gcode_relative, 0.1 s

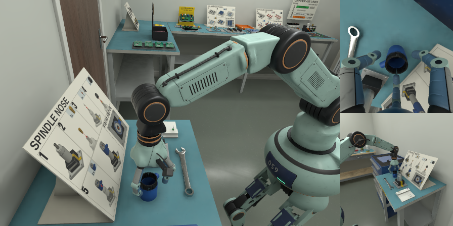R 613 -3 63, 0 1 -100, 95 -31 0, 76, tips 0 -46 146, 40 23 147, -40 23 146. Camera 735 379 553, -34 -77 -54, -93 37 7

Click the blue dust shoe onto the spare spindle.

G91 G1 X-0.1 Y0.1 Z-9.3 A-0.3 B-0.2 C-0.5 S76.0
